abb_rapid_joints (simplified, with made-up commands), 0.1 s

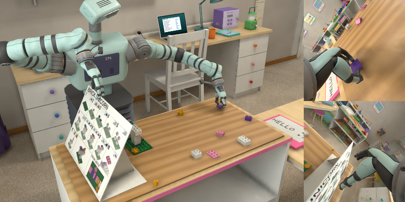R joints 120 73 -77 116 -127 97 -137, 515 -151 332, 3 0 -100, 100 0 3, 81, tips 13 -10 103, 18 89 104, 3 89 105. L joints -14 67 22 99 95 -60 2, 411 544 22, 2 0 -100, -99 12 -2, 16, tips 14 -19 90, 14 -59 91, 5 -37 57. Torso joints 173. Base. Camera 1528 -441 797, -80 41 -45, 47 88 -4
T_ROB_R: MoveAbsJ [120.4,73.2,-77.2,116.3,-127.5,97.4,-137.3], v10, fine, tool0;
T_ROB_R: g_MoveTo 80.6;
T_ROB_R: Set_thumb [12.6,-10.3,103.3];
T_ROB_R: Set_index [17.8,89.0,104.3];
T_ROB_R: Set_middle [3.4,89.5,105.3];
T_ROB_L: MoveAbsJ [-13.6,66.6,22.0,99.0,94.7,-59.8,1.6], v10, fine, tool0;
T_ROB_L: g_MoveTo 16.3;
T_ROB_L: Set_thumb [13.8,-19.0,90.3];
T_ROB_L: Set_index [14.0,-58.9,91.4];
T_ROB_L: Set_middle [5.1,-36.8,56.5];
Set_torso [172.9];
Set_base [0.0,0.0,0.0];

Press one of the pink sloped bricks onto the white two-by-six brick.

T_ROB_R: Set_thumb [12.6,-10.2,103.3];
T_ROB_L: MoveAbsJ [-13.7,66.8,22.0,99.2,94.7,-59.8,1.9], v20, fine, tool0;
T_ROB_L: g_MoveTo 13.2;
T_ROB_L: Set_thumb [13.7,-20.7,89.2];
T_ROB_L: Set_index [14.0,-55.0,90.3];
T_ROB_L: Set_middle [5.0,-36.7,56.0];
